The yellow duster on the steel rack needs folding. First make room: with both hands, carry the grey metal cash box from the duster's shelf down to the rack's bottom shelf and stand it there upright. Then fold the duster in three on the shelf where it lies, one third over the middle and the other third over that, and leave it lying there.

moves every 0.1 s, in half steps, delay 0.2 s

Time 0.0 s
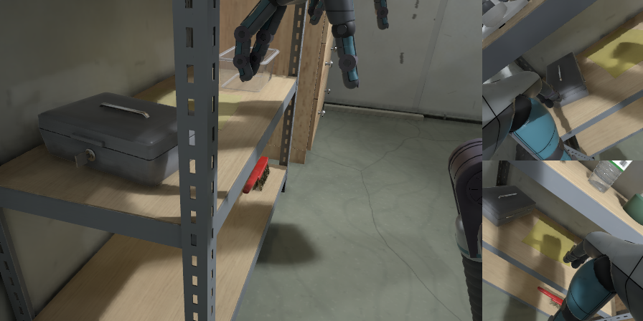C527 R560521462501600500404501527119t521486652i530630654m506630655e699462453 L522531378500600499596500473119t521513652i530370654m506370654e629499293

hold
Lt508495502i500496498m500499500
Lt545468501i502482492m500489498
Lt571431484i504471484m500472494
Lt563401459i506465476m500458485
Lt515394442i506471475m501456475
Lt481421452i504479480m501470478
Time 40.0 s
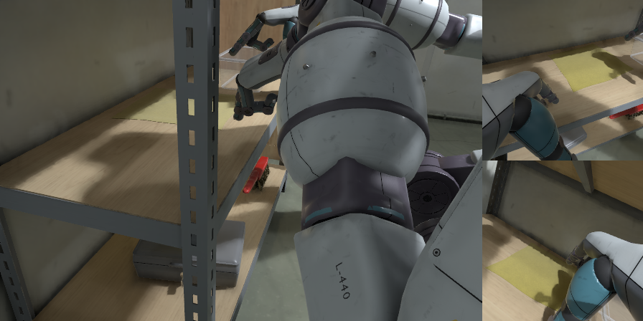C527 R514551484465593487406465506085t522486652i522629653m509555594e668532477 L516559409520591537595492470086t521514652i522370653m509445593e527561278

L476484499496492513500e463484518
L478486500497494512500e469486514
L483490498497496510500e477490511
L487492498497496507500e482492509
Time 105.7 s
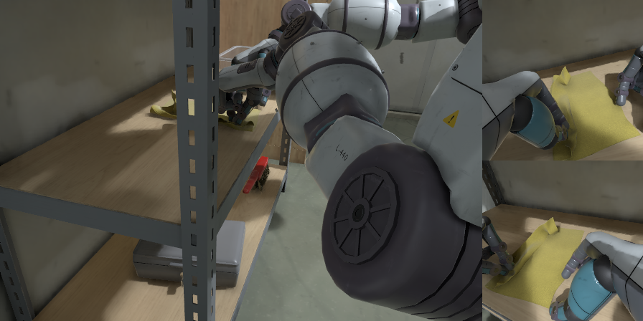C527 R509574478501584445401509512029t522524653i522592654m509555593e646517487 L499574442493593535598513487000t518449652i525437655m509444579e537544305

L501504479492498494500
L502506483493498497500t507473489
Ri499503501 L501506489
L501506494
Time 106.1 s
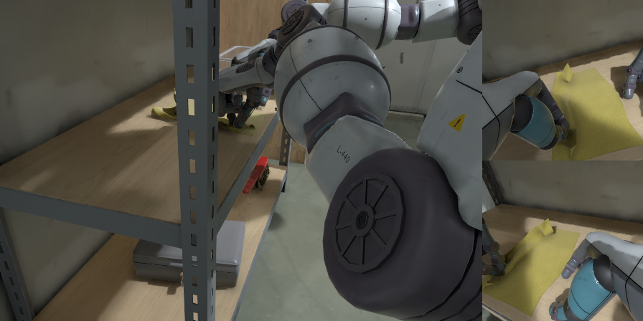C527 R509574478501584445401509512029t522524653i522592654m509555593e646517487 L499574437496595530599508487000t518449652i525437655m509444579e537544303

L500506496498500499500
R500506500
Ri499504500
R500500500500500500500
R496492498501500503500
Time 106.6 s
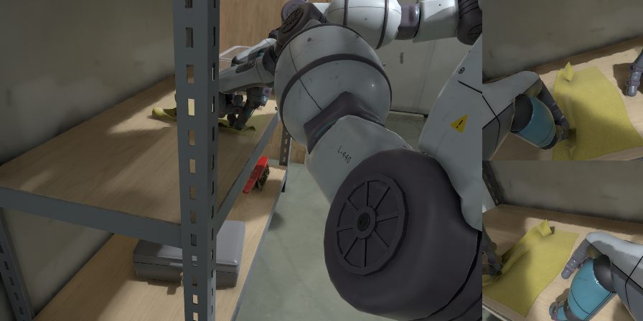C527 R509574478501584445401508512029t522524653i522591655m509555593e646517487 L499574436496596529599508487000t518449652i525437655m509444579e537544303

R491484496500500504500
R480470490501500507500i500498500 L501506498
R467460486503496512500
R442462481503490517500
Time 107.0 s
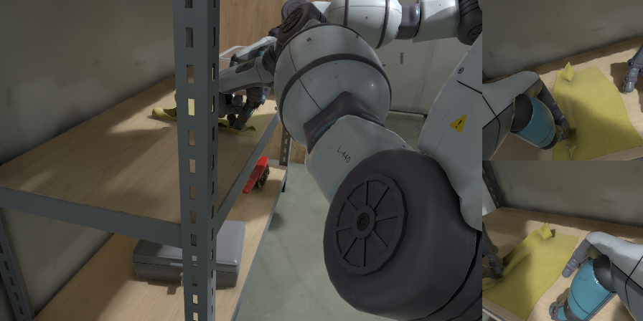C527 R507571477498584446401505512031t522524653i521595655m509555593e646517487 L499574436496596529599508487000t518449652i525437655m509444579e537544303

R423470476500486518500i500498500
R409474472499484520500
R407478471499482520500
R408480469499482520500
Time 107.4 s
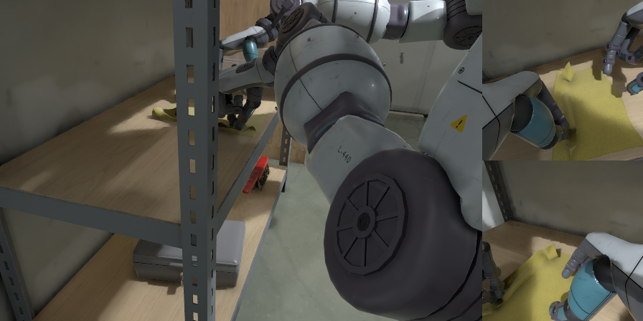C527 R492564473492584446400493503030t522524653i522592655m509555593e634521487 L499574436496596529599508487000t518448652i525437655m509444579e537544303

R413482469501482516500
R422486464504482511500
R432490465505484507500
R449502469507488503500
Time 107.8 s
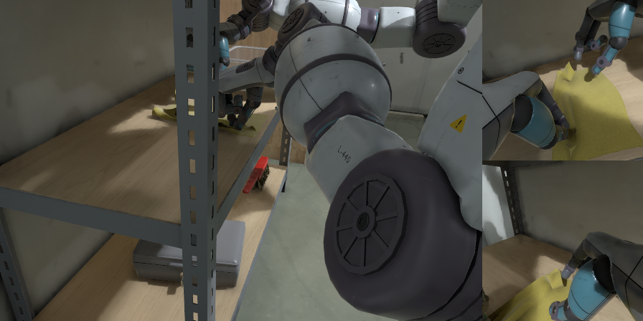C527 R476561467490583445402483491030t522524653i522592655m509555593e620525485 L499574436496596529599508487000t518448652i525437655m509444579e537544303

R463512475506492501500
R478524485504496497500
R491530496502498496500
R498526499
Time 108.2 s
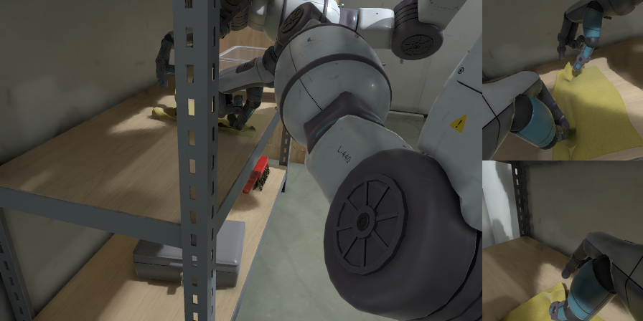C527 R466561460493585448403481482030t522524653i522592655m509555593e607526484 L499574436496596529599508487000t518449652i525437655m509444579e537544303

R500518500501500498500
hold
hold
Ri500498500
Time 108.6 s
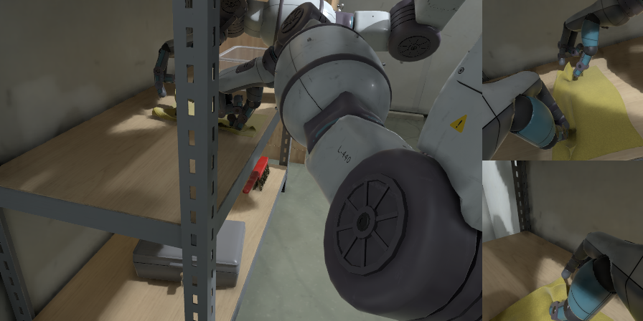C527 R466566460496585448403484481030t522524653i522592655m509555593e605527483 L499574436496596529599508487000t518449652i525437655m509444579e537544303

Rt500504500i501495500
Rt500505500i501494500
Rt500505500i501494500
Rt500505500i501494500
Rt500504500i501494500
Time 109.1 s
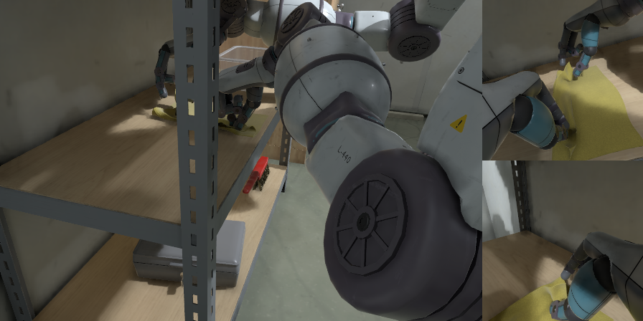C527 R466566460496585448403484481025t522526653i522588655m509555593e605527483 L499574436496596529599508487000t518448652i525437655m509444579e537544303

Rt500504500i501494500
Rt499505500i500494500
Rt499505500i500494500
Rt500505500i500494500
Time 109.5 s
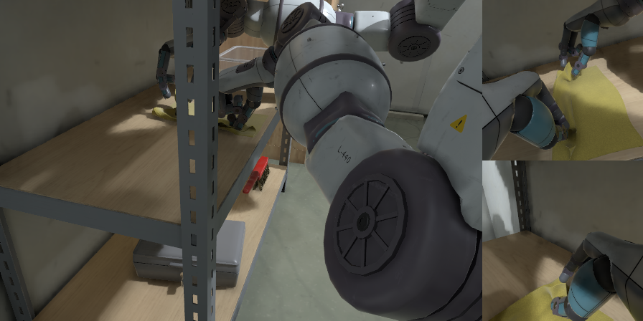C527 R466566460496585448403484481016t522531653i524581655m509555593e605527483 L499574436496596529599508487000t518448652i525437655m509444579e537544303

Rt500505500i501494500
Rt500505500i501494500
Rt500505500i501494500
Rt500505500i501494500
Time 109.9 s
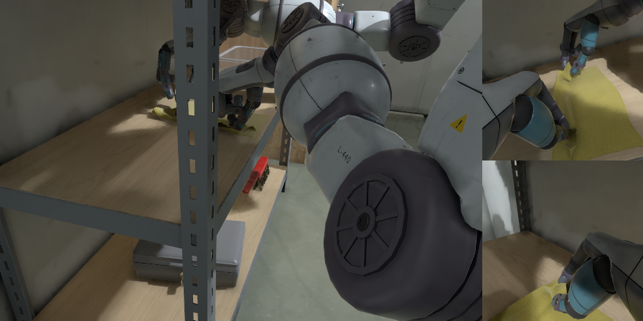C527 R466566460496585448403484481007t521537653i524573655m509555593e605527483 L499574436496596529599508487000t518448652i525437655m509444579e537544303

Rt500505500i500495500
Rt500505500i500495499
Rt500506500i501494499
Rt500506500
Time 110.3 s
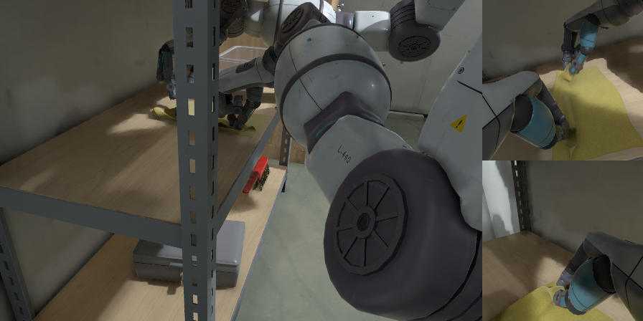C527 R466566460496585448403484481000t521543654i525567656m509555593e605527483 L499574436496596529599508487000t518448652i525437655m509444579e537544303

Rt500507499
Rt501506498i501493498m500499499
Rt501513495i502485495m500499496
Rt502520492i503479492
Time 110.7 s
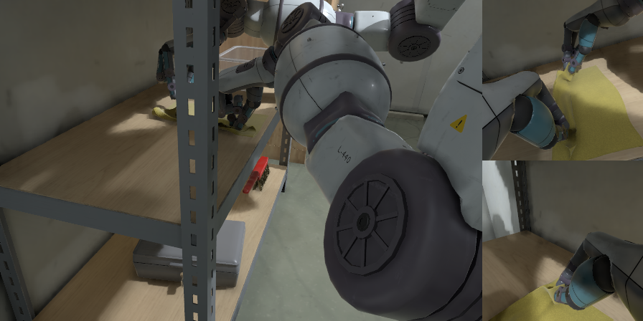C527 R466566460496585448403484481000t521547654i525566655m509555593e605527483 L499574436496596529599508487000t518448652i525437655m509444579e537544303

Rt503521492i504479491m500500496
Rt502521492m500500496
Rm500500496
Rm500500496
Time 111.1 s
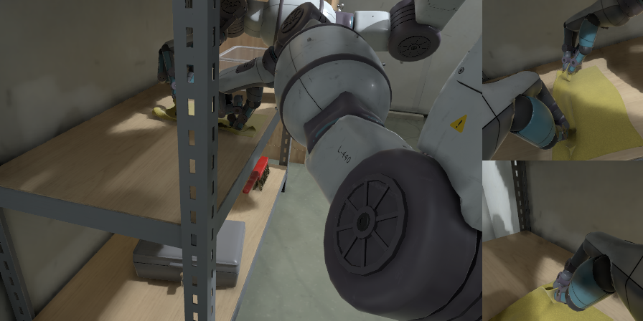C527 R466566460496585448403484481000t521548653i528562654m509554588e605527483 L499574436496596529599508487000t518448652i525437655m509444579e537544303

Rt505520493m500500496 L501504498t507475490i505527487
R498500499500502500500m500500496 L502498496499500502500t505490496i501509496m500501504
R496500498m500500496 L504490495t504512500i498487500m500500507
R493496497499504502500m500501497 L505478494502500505500t504521502i497476501m500503511
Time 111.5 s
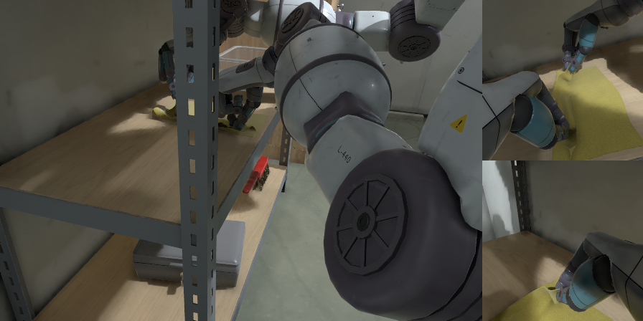C527 R466566460496585448403484481000t518548653i525562654m509554584e605527483 L499574436496596529599508487000t518449652i525437655m509444579e537544303

R491494496498506504500m500501498 L507468490503502508500t503521502m500501510
R486492493497510505500m500501498 L511466481505506509500t501517501i498483500m500501505
R482490491497512505500m500501499 L515470474506512510500m500499502e489492453
R476488491497514505500 L518474467508516511500m500499502e485488435
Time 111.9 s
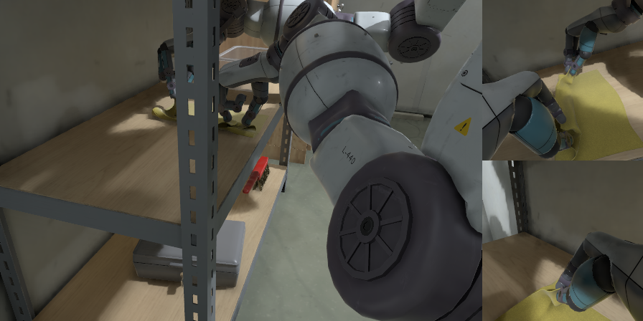C527 R465566459493585448403482484000t518548653i526561654m509555580e605528482 L500570434493595529599511487013t521466654i523417655m509447590e537544302

R474488490496516505500 L516476461510518511500e486484427
R472490489496518505500 L516480468509518509500e488484432
R473496487498518504500 L509486476506516505500
R472496489498516504500 L502492486503512504500
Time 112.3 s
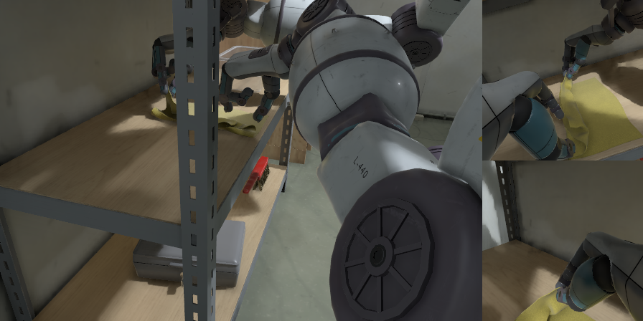C527 R460563458485583447402479494000t518548653i525561654m509556579e605530479 L503563428489593535595520478026t522474653i522410655m509446593e535542290

R472498489499514502500 L500496491502510501500
R474498490502514501500 L499498497500508500500
R476498491503512499500 L497498496500508500500
R481498493500510500500
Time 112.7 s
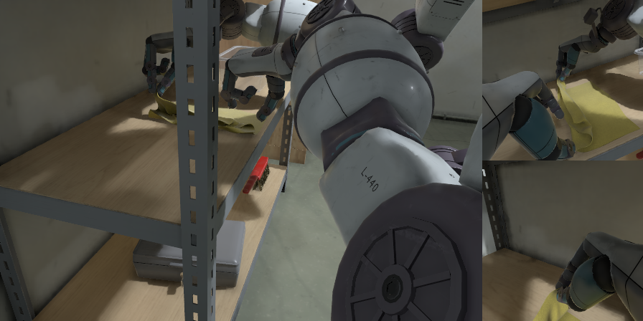C527 R453562455477582447403477506000t517548653i526561654m509556579e603534474 L505561425490592539592524469026t522474653i522410655m509446593e532539281

R487498496500506500500 L499498497501504498500
hold
R498500499502502501500
hold
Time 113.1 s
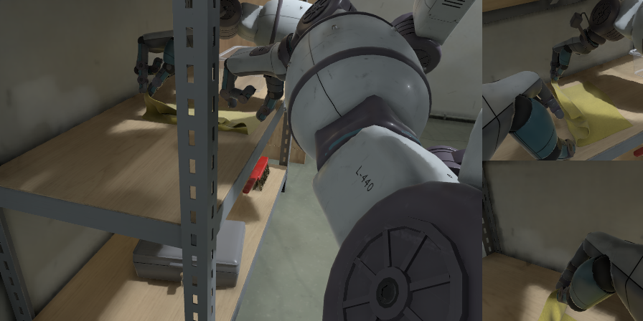C527 R449562453474582449403477512000t517548653i526561654m509556579e601535471 L505561424492592539591523466026t522474653i522410655m509446593e531538280

hold
hold
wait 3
L491502509501498498500
L483506521503496493500
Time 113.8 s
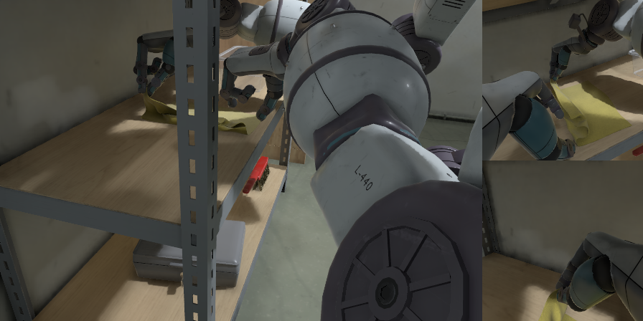C527 R449562453474582450404477512000t517548653i526561654m509556579e601535471 L505561424492592539591523466026t522474653i522410655m509446593e531538280

L470510534504492487500e492504536
L460512545507488481500e488504548
L457514548508488479500
L459518543507490481500
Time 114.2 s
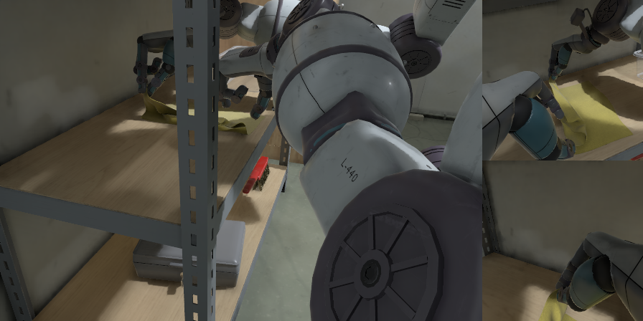C527 R449562453474583450404477512000t517548653i526561654m509556579e601535471 L499563431497591542594516471026t522474653i522410655m509446593e530538286

L469522532506494487500
L478526518504498491500
L489528508
L495526502503500499500e502500496
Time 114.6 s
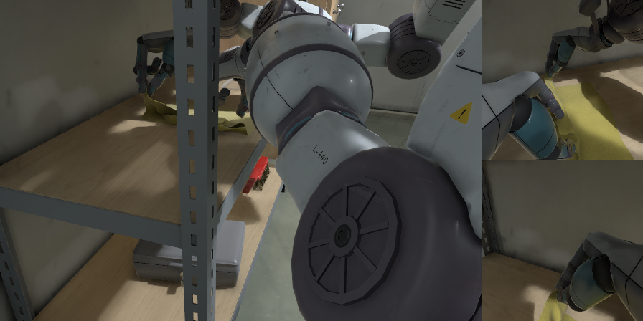C527 R449562453474582450404477512000t517548653i526561654m509556579e601535471 L493566437504589546597507476026t522474653i522410655m509446593e529539292

L501522503
L500514500
L502508501
hold
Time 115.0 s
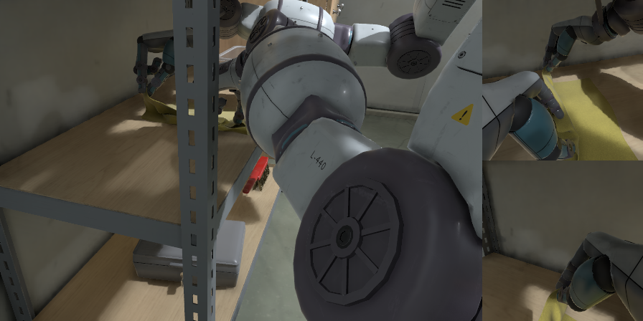C527 R449562454474582450404477512000t517548653i526561654m509556579e601535471 L492571438506588547597506476026t522474653i522410655m509446593e529539292

hold
hold
L498504499498500495500t500499500i500501500
L498508499496500489500t500496500
L497506501498500490500t499493500i500505500
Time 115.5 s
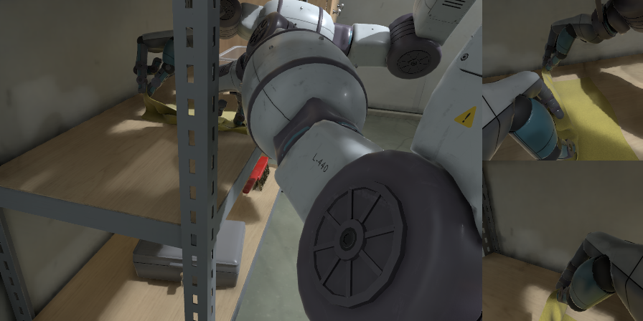C527 R449562453474582450404477512000t517548653i526561654m509556579e601535471 L492572438506588547597506476026t522474653i522410655m509446593e530540292

hold
Lt500495500i501505500
Lt500495500i500505500
Li500505500
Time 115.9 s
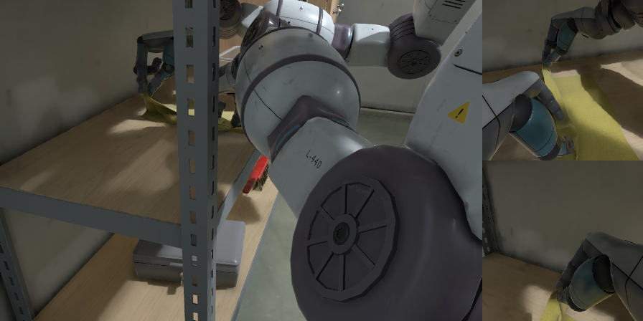C527 R449562453474582450404477512000t517548653i526561654m509556579e601535471 L492573438510588546597501476017t521467653i523415655m509446593e529539293

Lt500496500i500505500
Lt500495500i501505500
Lt500495500i501505500
Lt500495500i501505500
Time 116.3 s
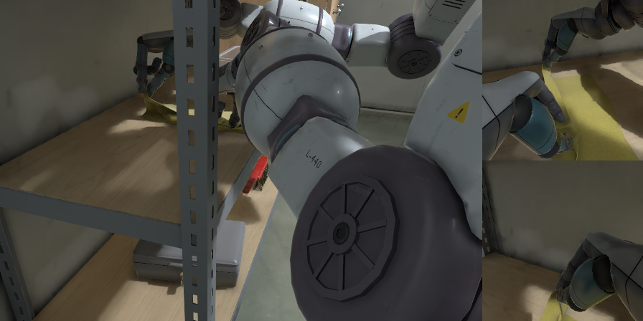C527 R449562453474582450404477512000t517548653i526561654m509556579e601535471 L492573438510588546597501476010t521463654i523420655m509446593e529539293

Lt500495500i500505500
Lt500495500i500505500
Lt500495500i500505500
Lt500495500i501505500
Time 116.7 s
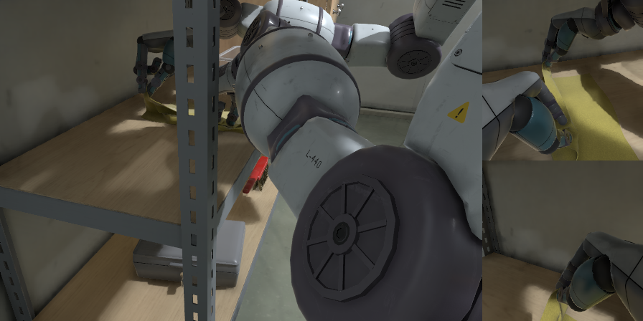C527 R449562453474582450404477512000t517548653i526561654m509556579e601535471 L492573438510588546597501476001t522457654i524426655m509446593e529539293

Lt500495500i501505500
Lt500495500i501505500
Lt500494500i501506500
Lt500494500i501506499
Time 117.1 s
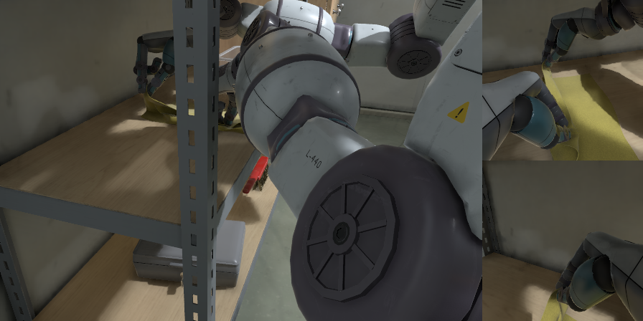C527 R449562453474582450404477512000t517548653i526561654m509556579e601535471 L492573438510588546597501476000t522451654i525431655m509446593e529539293

Lt500495499
Lt500489497i501511497m500500498
Lt501482494i502518494m500501496
Lt502477491i504523491
Lm500500496
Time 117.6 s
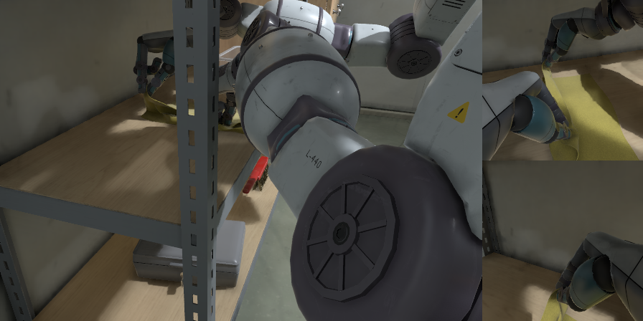C527 R449562453474582450404477512000t517548653i526561654m509556579e601535471 L492573438510588546597501476000t521449655i525434656m509446593e529539293

Lm500500496
Lm500500496
Rt506518494i503483493 L502498501497500501500t503479492i504521492
Rt506517495i503485494 L503490504496500503500t502489496i502511496m500500501
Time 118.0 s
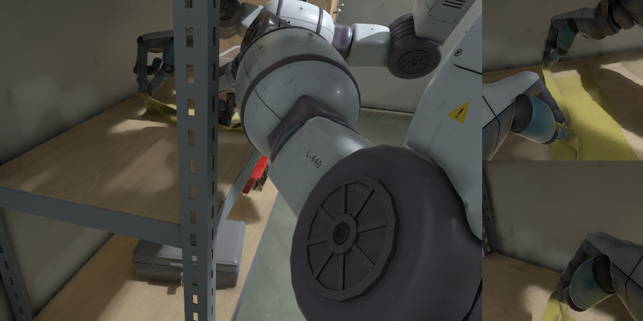C527 R449562453474582450404477512000t517548653i526561654m509556579e601535471 L492573438510588546597501476000t520448654i525434655m509446587e529539293

Rt505516495i502486494 L505480507496500505500t501503499i499498499m500500506
R500500500496500498500t504515496i500487495 L510470511489500508500t500510499i497492499m500499507e484496528
R497500501494498495500t504514496 L515468519484502510500t500510500i498490500
R495502502488498492500i501487495 L523478527478506509500i499493500
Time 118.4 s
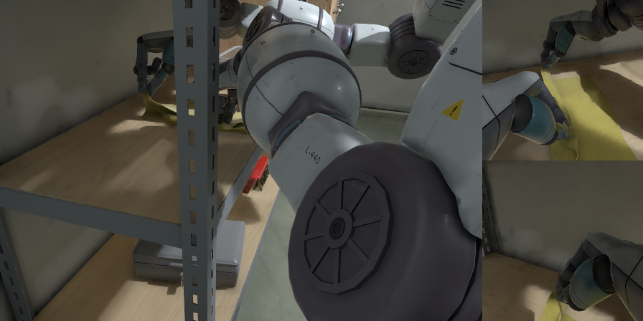C527 R449562453474582450404477512000t518549653i527561654m509556579e601535471 L493570439508590544597503476000t521450653i525433655m509446589e528539296

R495502502486498489500 L525490530471510508500t500504500
R496502500482498487500 L528498534470512508500i500499500
R496502500481496484500 L528502534470512508500e477484575
R494502499482496487500i502488495 L527506531472510507500e481484571
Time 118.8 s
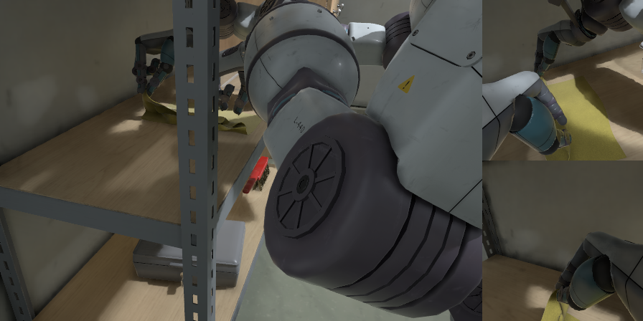C527 R449562453480579442402484513000t517548653i526561654m509556579e597534472 L497567444504596528596505471003t521459653i524425655m509445592e524537309

R495502497486498489500 L518510527476508504500e487486560
R495504496490500493500 L514522518485506499500e497494539
R495502496 L506526512493502497500
R498504495 L502526505495500496500
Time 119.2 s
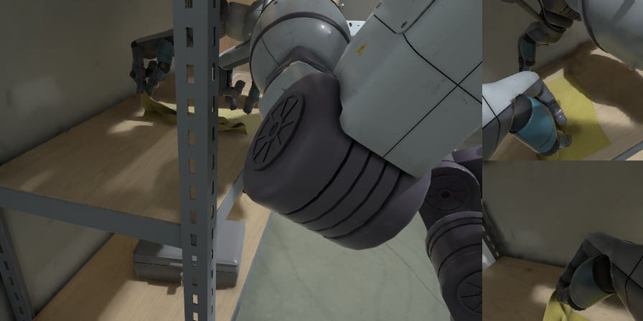C527 R448562453487574434401494512000t518547654i526560654m509556579e593533473 L501568448502599511593502465004t521459653i524425655m509445592e521535319

L500516504
hold
hold
hold
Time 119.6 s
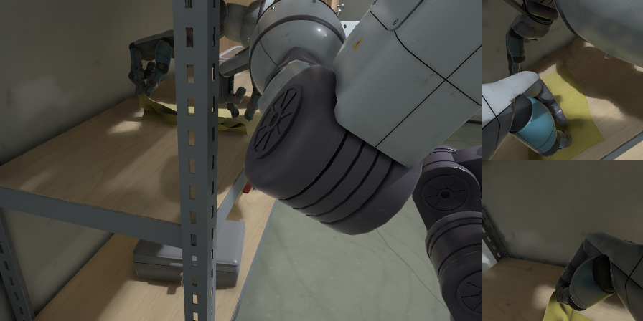C527 R448563452488573432401495513000t518547654i526560654m509556579e592533472 L502573450504600507593499464004t521459653i524425655m509445592e522535322

R497500496 L500500496
R497502492503498499500 L499500488499500502500
R494504484 L496500480497500501500
R493504479503500499500 L494500475495500502500
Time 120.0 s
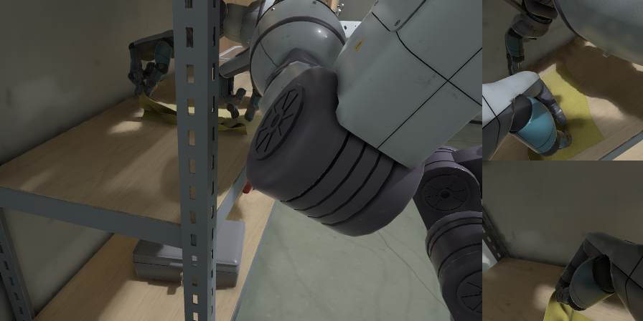C527 R447563451488573433401495512000t518547654i526560654m509556579e592533472 L502573449504600507593499464004t521459653i524425655m509445592e522535322

R492504476504502500500 L492500471495500502500
R492502476 L492500471495500502500e488494479
R492504476504500500500 L492500470495500502500e486494478
R492504476 L492500470495500502500
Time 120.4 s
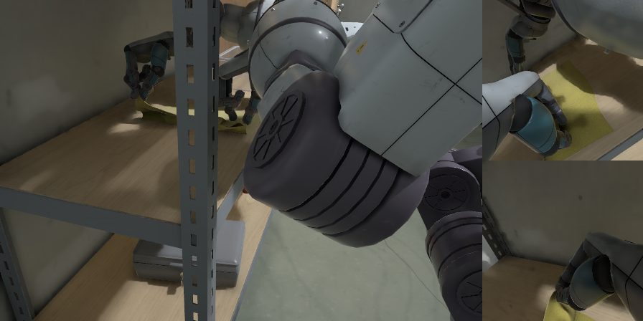C527 R446564447488575435401495512000t518547654i526560654m509556579e591534471 L501573444503600504593499464004t521459653i524425655m509445592e521535319

R492504474504500500500 L492502470495500502500
R492504476 L492500471495500502500
R490504475504500500500 L493500472495500502500
R492506476504500500500 L492500470495500502500
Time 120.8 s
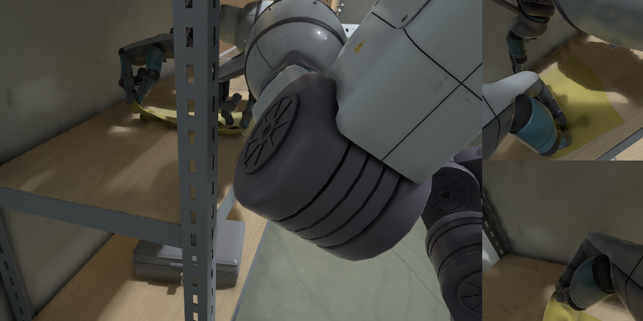C527 R445565442488576437401495512000t517547654i526560654m509556579e590535469 L499573438501600501593499464004t521459653i524425655m509445592e519535314

R492504476504500500500 L492500470495500502500
R493504477 L493500472495500502500e489494481
R493502481502500501500 L494500480495500502500
R497504488502500501500 L494500484
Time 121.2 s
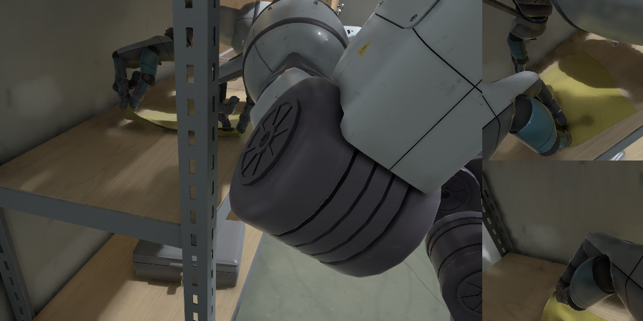C527 R443566437488578439401495512000t517547654i526560654m509556579e588536466 L498573431500600497593499464004t521459653i524425655m509445592e518534309

R498502495
hold
hold
R500500500
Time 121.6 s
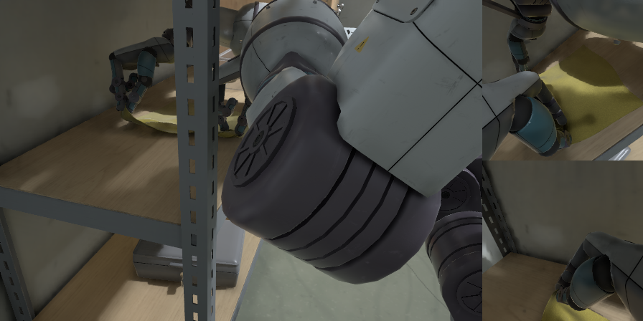C527 R442566435488579439401494512000t517547654i526560654m509556579e588536465 L497573429499600495593499464004t521459653i524425655m509445592e517534307

L500500500
R499500497 L500500496
R498502495503500499500 L496500489497500501500
R497506492 L493502481495500502500
R494506488502500501500 L493502477494500504500
R495508487502502501500 L493502472494500504500
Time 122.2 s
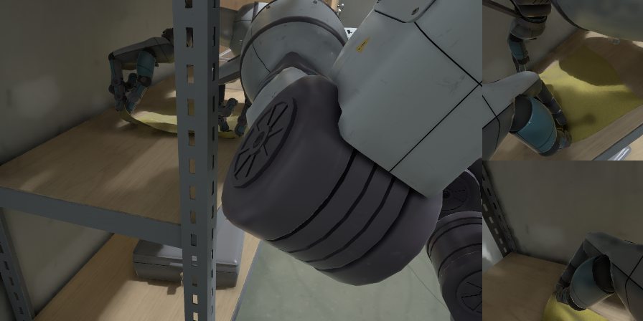C527 R442567434488579440401494512000t517547654i526560654m509556579e587536465 L497573428499600495593499464004t521459653i524425655m509445592e517534307

R495508487504502502500 L492500470494500504500
R495508487504500500500 L491502469494500504500e488492479
R493506488504500500500 L492502471494500504500
R493506488 L492500471494500504500
